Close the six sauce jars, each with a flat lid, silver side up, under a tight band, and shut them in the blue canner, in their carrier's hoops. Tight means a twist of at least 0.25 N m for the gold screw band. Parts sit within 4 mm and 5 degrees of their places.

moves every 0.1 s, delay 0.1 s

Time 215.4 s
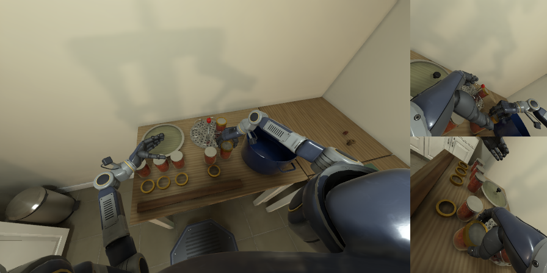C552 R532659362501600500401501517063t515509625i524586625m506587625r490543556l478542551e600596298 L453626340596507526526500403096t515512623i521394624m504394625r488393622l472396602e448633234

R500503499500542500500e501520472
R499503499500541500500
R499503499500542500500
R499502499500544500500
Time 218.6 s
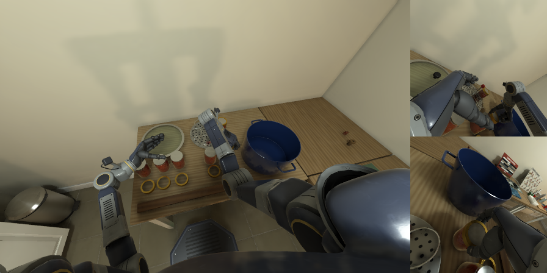C552 R532659362500600501597500475063t516509625i524587625m506587625r490543556l478542551e530621295 L453626339596507526526500403096t515512623i521394624m504394625r488393622l472396602e448633233

R500489499e487496499
R500492500e491496501
R500495499500500500500e495497502
Re498498502
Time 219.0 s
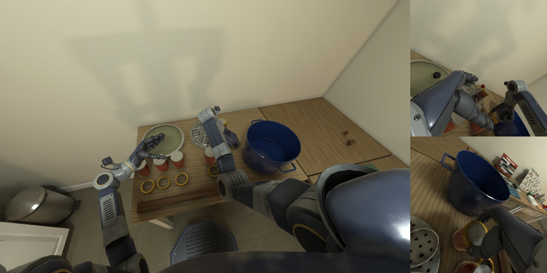C552 R532656362500600501597500475063t516509625i524586625m506587625r490543556l478542551e525620294 L453626339596507526526500403096t515512623i521394624m504394625r488393622l472396602e448633233

hold
hold
hold
hold
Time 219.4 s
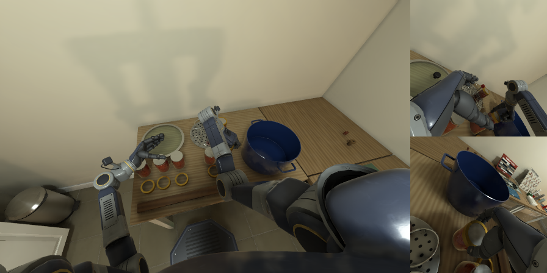C552 R532656362500600500597500475063t516509625i524586625m506587625r490543556l478542551e524620293 L453626339596507526526500403096t515512623i521394624m504394625r488393622l472396602e448633233

R501492499t500535493e494497501
R500485499500498500500e488496499
R499477499500490500500e488499494
R499474498500479500500e491503487
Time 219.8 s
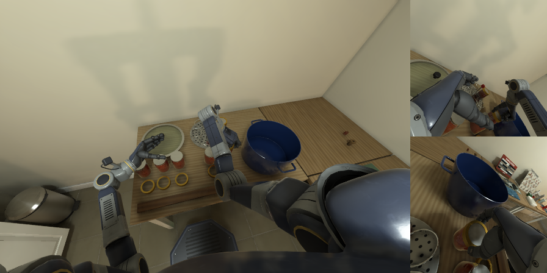C552 R532653362500600500597500477063t515509625i524586625m506587625r490543556l478542551e522619293 L453626339596507526526500403096t515512623i521394624m504394625r488393622l472396602e448633233

R500474498500466500500e500510479
R499475499500455500500e512515476
R497474500500449499500e519516478
R494473499500447499500
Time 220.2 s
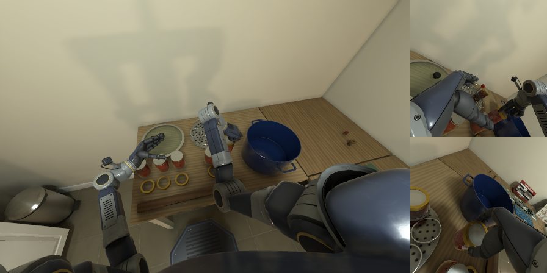C552 R531643362499600500597501525063t514509625i524586625m506587625r490543556l478542551e523623285 L453626339596507526526500403096t515512623i521394624m504394625r488393622l472396602e448633233

R492475498500447500500
R489477498500447500500
R486478497500447500500t503535493
R483480496500447500500
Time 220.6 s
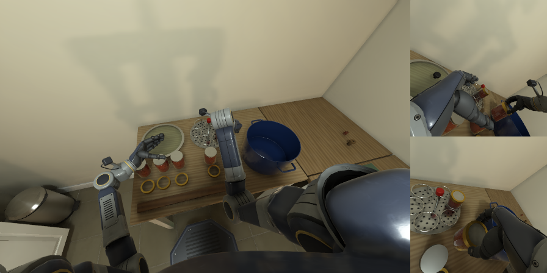C552 R527632362500600499548501588063t514509625i524586625m506587625r490543556l478542551e531628278 L453626339596507526526500403096t515512623i521394624m504394625r488393622l472396602e448633233

R480484497501447500500
R478487497501447501500
R476490497500447501500
R475492497499446500500
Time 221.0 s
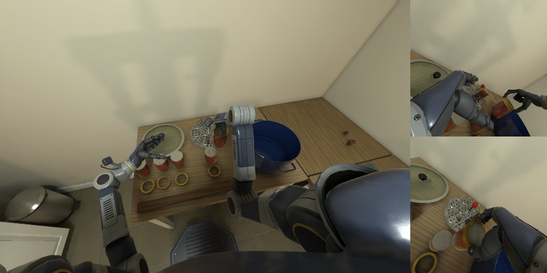C552 R519626361500600500469500595063t515509625i524586625m506587625r490543556l478542551e533628282 L453626339596507526526500403096t515512623i521394624m504394625r488393622l472396602e448633233

R475494497499446500500
R476495496500447501500
R476497496500447501500
R476498496499447500500
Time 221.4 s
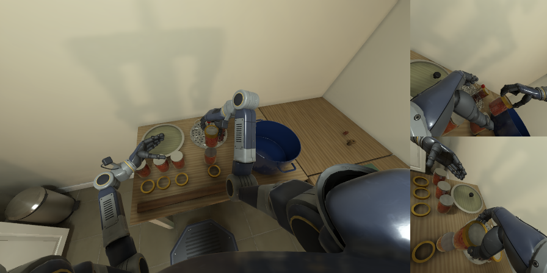C552 R508624359501600501410500543063t515509625i524586625m506587625r490543556l478542551e533622294 L453626339596507526526500403096t515512623i521394624m504394625r488393622l472396602e448633233

R478497496499453500500e514480533
R481497495500459501500e528481532
R484499495499460500500e527475532 L502500500
R481498495499456500500e520463537 L505502503
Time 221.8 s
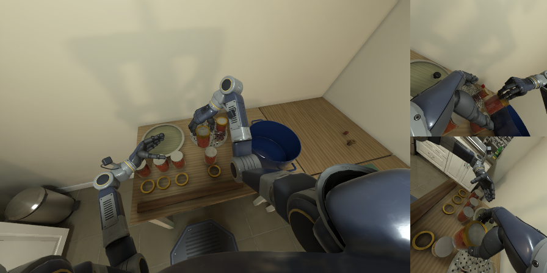C552 R498623358500600501404501471063t515509625i524586625m506587625r490543556l478542551e539613308 L453626339596507526526500403096t515512623i521394624m504394625r488393622l472396602e448633233

R479497495499454500500e511454538 L507506507
R480498497500457500500e500451533 L511512514500501500500
R483497498500463501500e490452526 L517516520500502500500
R486497498499470501500e485457518 L527518523500502500500
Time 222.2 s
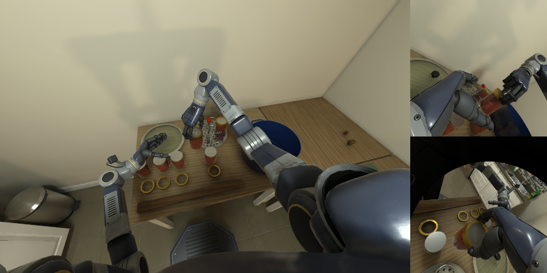C552 R489623357501600501443501418063t515509625i524586625m506587625r490543556l478542551e543595324 L456629343597507525525500403096t515512623i521394624m504394625r488393622l472396602e447633235

R490497498500477501500e484464513 L535517522500502500500
R493497498500484501500e486474507 L539512518
R496497498500490500500e488483503 L540506514
Re493491501 L537503509
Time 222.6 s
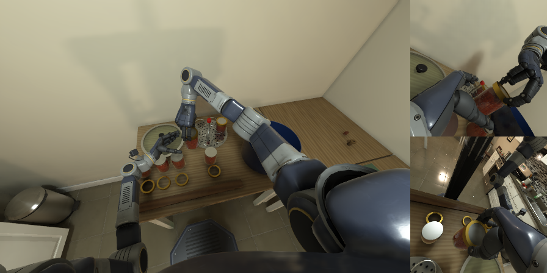C553 R484623356500600500477500403063t515509625i524586625m506587625r490543556l478542551e538580329 L470637353597507522522500402096t515512623i521394624m504394625r488393622l472396602e446633240

L531501506
L524501504
Rt504535493i497482499 L518501503
L511500502
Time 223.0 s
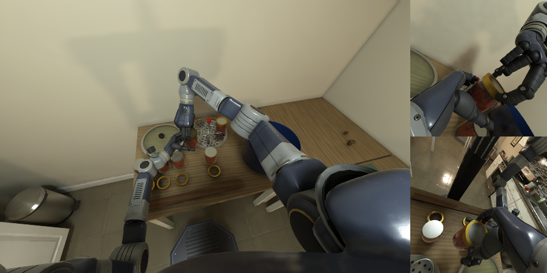C552 R483623356500600500481500402063t515509625i524586625m506587625r490543556l478542551e536578330 L484638357597507522522500403096t515512623i521394624m504394625r488393622l472396602e446633242

L506499501
L503499500
L502499499
Rt501535492
